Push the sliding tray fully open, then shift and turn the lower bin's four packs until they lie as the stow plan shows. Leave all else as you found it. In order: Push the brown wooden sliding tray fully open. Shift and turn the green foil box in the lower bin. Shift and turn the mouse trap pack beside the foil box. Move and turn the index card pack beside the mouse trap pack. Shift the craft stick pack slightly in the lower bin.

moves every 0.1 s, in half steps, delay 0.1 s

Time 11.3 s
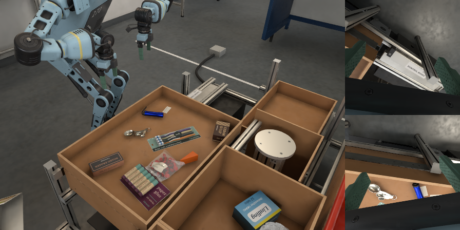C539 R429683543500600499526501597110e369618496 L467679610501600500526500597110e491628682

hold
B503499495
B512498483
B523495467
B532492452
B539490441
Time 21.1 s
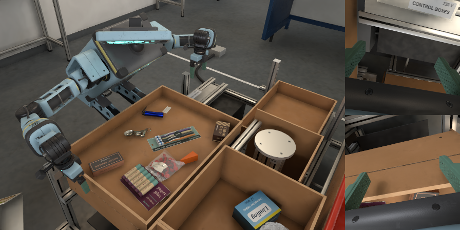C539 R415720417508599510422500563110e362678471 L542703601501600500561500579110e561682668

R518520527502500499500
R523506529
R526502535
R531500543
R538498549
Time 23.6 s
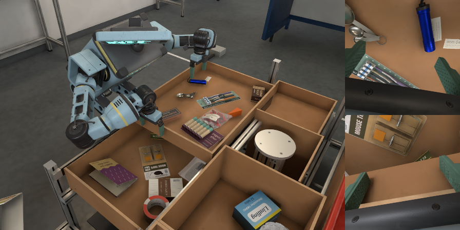C539 R485724506509599510422501563110e420694464 L542703601501600500561499579110e561682668

R561500576e593484525
R556500570e584492529
R547500560503500501500
R542498554
R541498550
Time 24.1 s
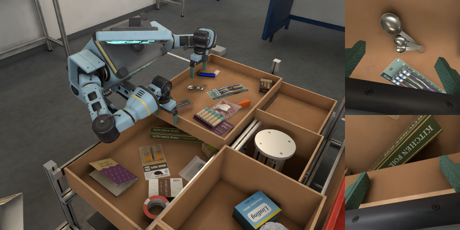C539 R501724525508599511422500563110e442692472 L542704601501600500561499579110e561682668

R537498545
R532500539
R523500529
R518500521
R514500518
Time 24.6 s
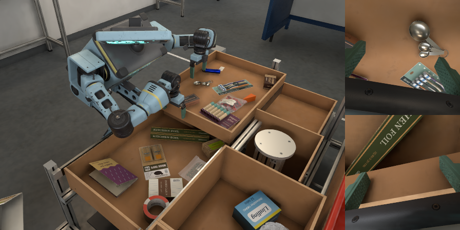C539 R509724535509599511422500563110e453692478 L542703601501600500561500579110e561682668

R514500518
R514500518
R513500516
R509500511
hold
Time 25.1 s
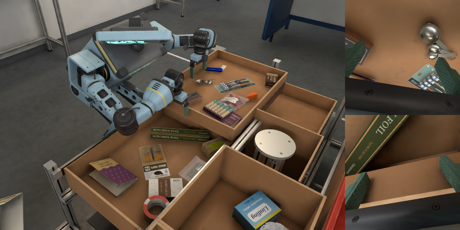C539 R513724539508599510422500563110e457692481 L542703601501600500561500579110e561682668

hold
hold
hold
hold
hold
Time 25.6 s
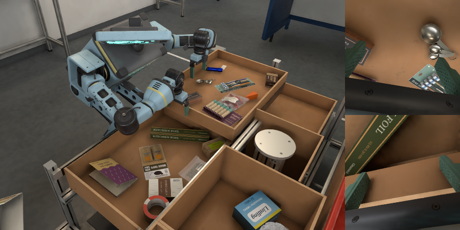C539 R513724539508599510422500563110e457692481 L542703601501600500561500579110e561682668

R490502487501510497464
R476504469503520497500
R471512462504526498500
R476520469502528499500
R486522478500532500500
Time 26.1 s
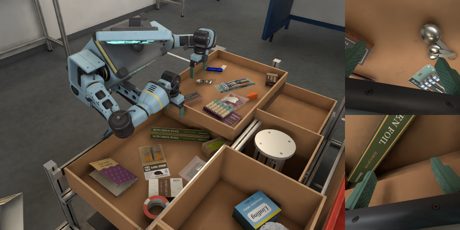C539 R508726534512599510432500574074e448695476 L542703602501600500561500579110e561682668

R492518486500534500500e483506490
R494516492500534500500
R496518491500536500500
R496520491501536502500
R496522491501534502500
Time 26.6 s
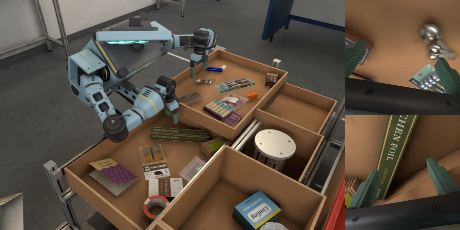C539 R506731530515599506461500592074e445698475 L542703601501600500561500579110e561682668

R495522493500534500500
R497522493500536500500
R496522491500534500500
R496522491500534500500
R497520493500532500500
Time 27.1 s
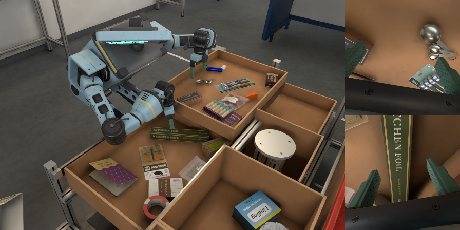C539 R505737528516599501493500600074e443702475 L542703601501600500561500579110e561682668

R496518495501528502500
R497510497500516500500
R499504498
hold
hold
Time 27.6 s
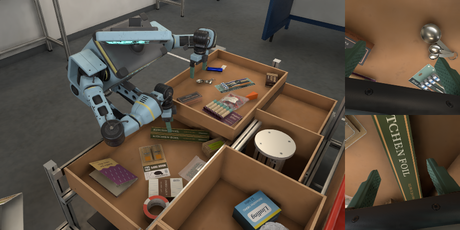C539 R504740527516599498509500600074e442704475 L542703601501600500561500579110e561682668

R500520500
R500540500
R502546499e490514502
R502544499
R500542500500500500500
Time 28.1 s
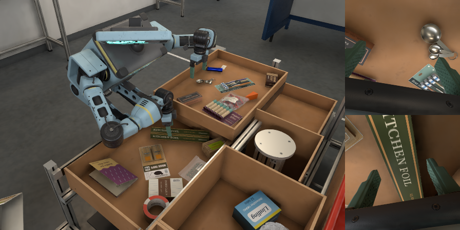C539 R504750526516599498509500600074e440708476 L542703601501600500561500579110e561682668

R500536500
R500522500
hold
hold
R501498502500500500461
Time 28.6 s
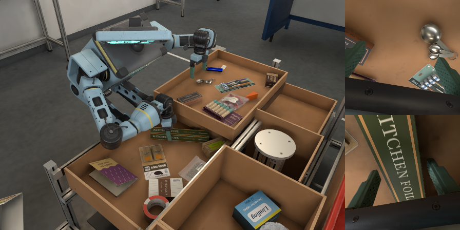C539 R504755526516599498509500600074e438711477 L542703601501600500561500579110e561682668

hold
R500500500
hold
hold
R500494500
R500490500
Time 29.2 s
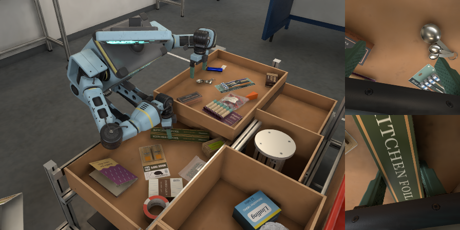C539 R504755527516599498509500600050e439710477 L542703601501600500561500579110e561682668

R500490500
hold
hold
hold
R478498494499492498500
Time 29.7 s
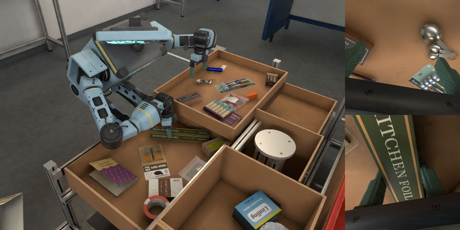C539 R504754527515599498509500600050e439710477 L543704601501600500561500579110e561682668

R452498490499482498500
R436496488500474500500
R431498490500468500500
R436500497499466498500
R444500502500466500500e454484478
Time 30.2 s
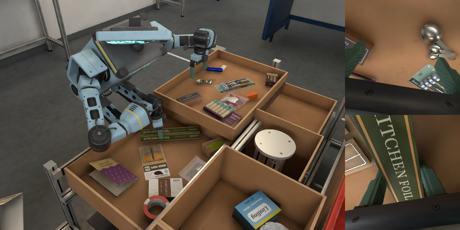C539 R487753524516599502483501599050e424708470 L542703601501600500561500579110e561682668

R453498507500464500500
R458500509500464500500
R466504512500468500500
R474508511499474498500
R487506505501484497500
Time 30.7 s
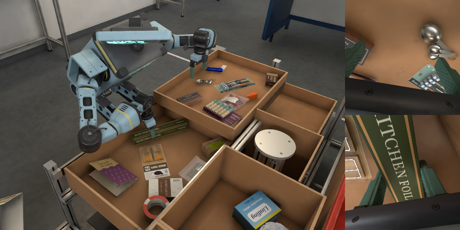C539 R477755527514599506453501588050e417706467 L543704601501600500561500579110e561682668

R496500502
hold
hold
R500500500500500500512
hold
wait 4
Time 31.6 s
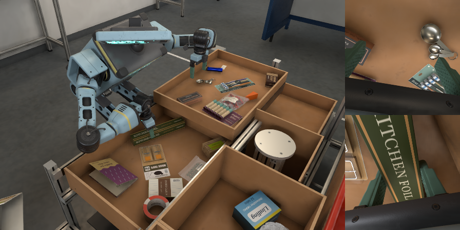C539 R476755527514599508451500587062e416706467 L542703601501600500561500579110e561682668

hold
hold
R500490500
R500468500
R509456501500498500500
R524458501500492500500
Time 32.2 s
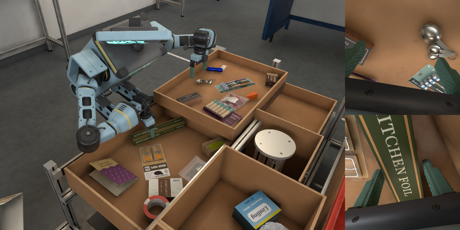C539 R477750527514599508451500587062e418704467 L542703601501600500561500579110e561682668

R547472504501484497460
R570488505501476497460
R587496506503470497463e564490516
R596498507505468496500
R589502505503470497500
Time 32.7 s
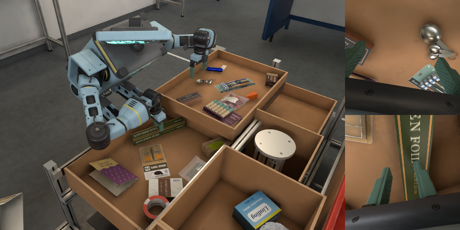C539 R494745528514598512434500575022e433701470 L542703601501600500561500579110e561682668

R574506505503474497500
R551520502503482497500
R524540501501492497500
R504546505
R491538510
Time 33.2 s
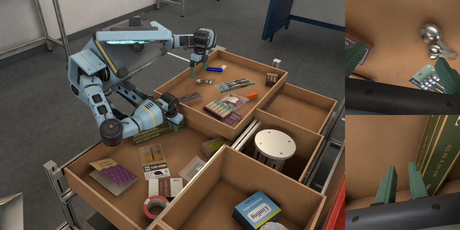C539 R509751529513598516422500563020e440704475 L542703601501600500561500579110e561682668

R480524515
R467510525
R461502530
R459500531e492502497
R461500532
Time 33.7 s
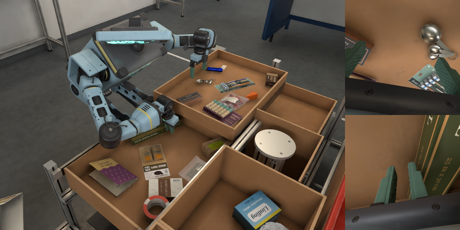C539 R501755535513598516422500563019e437707474 L542704601501600500561500579110e561682668

R463500531
R467500529
R473500524
R480500524
R484500524
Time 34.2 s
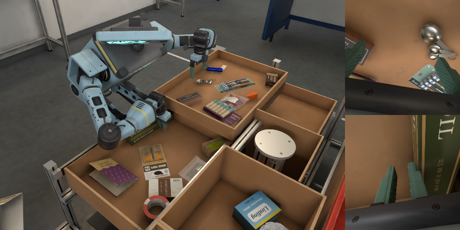C539 R493755543513598516422500563020e437709475 L542703601501600500561500579110e561682668

R489500520
hold
hold
hold
R508500494
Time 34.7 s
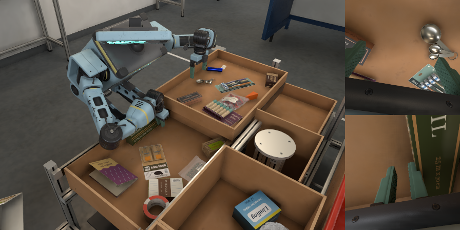C539 R491755546513598516422500563020e438710476 L542703601501600500561500579110e561682668

R516496487
R515482478
R508468468
R504466457497494499500
R503472446496488500540
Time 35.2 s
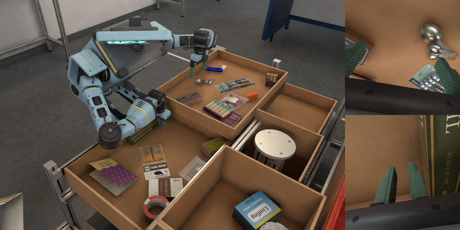C539 R493751540513598516422500562020e436706473 L542703601501600500561500579110e561682668

R501486430494480502540
R498496414494472502540e457464470
R497500406494468501540
R496502404492466501528
R496502404492466501500
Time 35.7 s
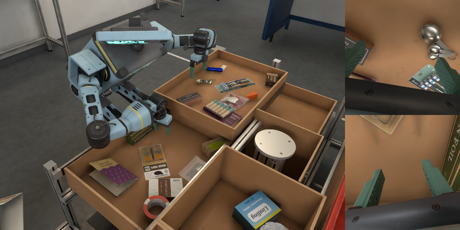C539 R493748518508599514409502542075e425697466 L542703601501600500561500579110e561682668

R498500403491466499500
R498502403491466499500
R498502403492466501500
R497500401490466502500
R495500402490466502500e482478493
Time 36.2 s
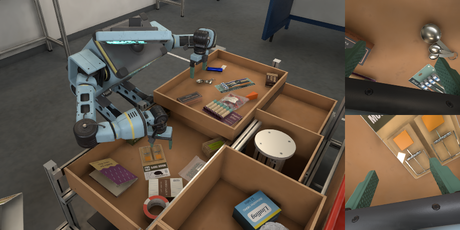C539 R492748491503600508401502510082e416693463 L542703601501600500561500579110e561682668

R497502406492468501500
R498502409491468499500
R498504423491470499500
R498506438494476501500
R500516459496486502500
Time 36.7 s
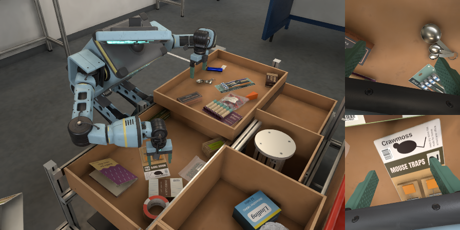C539 R491749467500600501402501480082e414690462 L542703601501600500561500579110e561682668

R501526478
R501520491
R499506498499500498500
R501500502
hold
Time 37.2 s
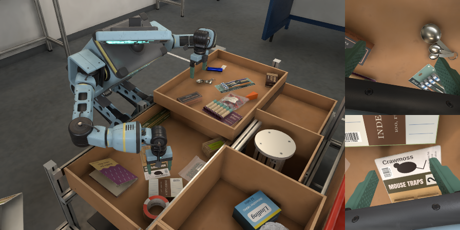C539 R490752462500600500403500476082e414691462 L542703601501600500561500579110e561682668

hold
hold
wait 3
R499514498
R497530497
R497534497
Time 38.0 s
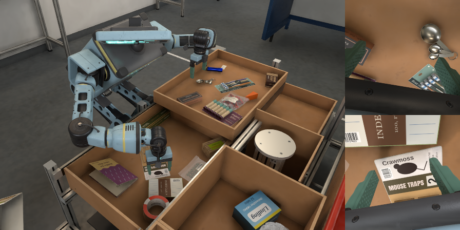C539 R490756462500600500403500476082e414693463 L542703601501600500561500579110e561682668

R498530496500502500500
R499524498
R499520503500502500500e504502500
R497514523500510500500
R495512545502520499500
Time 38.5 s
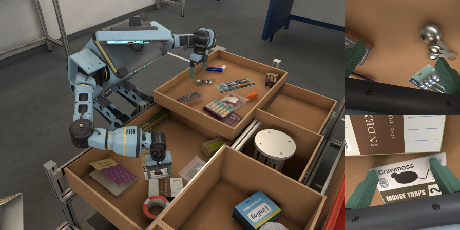C539 R490760463500600499402500480082e414694463 L542703602501600500561500579110e561682668

R493512564502528499500
R492512573502534499500
R491512576504536498500
R491512576504536498500
R492512577502538499500
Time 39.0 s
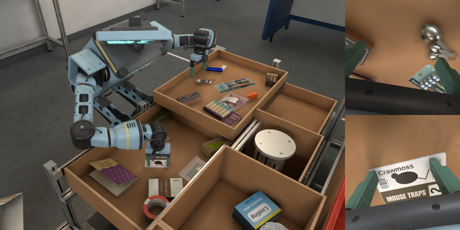C539 R488760481500600499400500510082e414697464 L542703602501600500561500579110e561682668

R492512577502536499500
R492512577502536499500e514516507
R491512576504536498500
R491512576502534499500
R491510576502534499500
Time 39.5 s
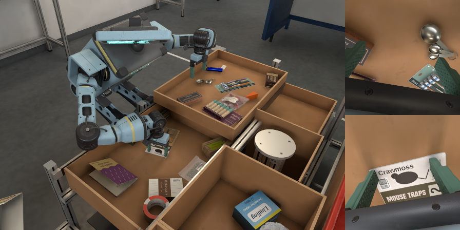C539 R487760501500600499409500542082e419701466 L542703601501600500561500579110e561682668

R491510576502534499500
R489510572502530499500
R489510561502522499500
R491510550502514499500
R490510539
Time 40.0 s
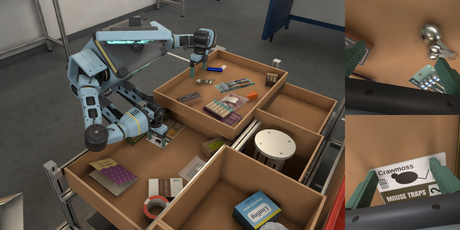C539 R485760518500600499422501562081e426706469 L542703602501600500561500579110e561682668

R493510534
R500510526
R508510523
R506510515502502499500
hold
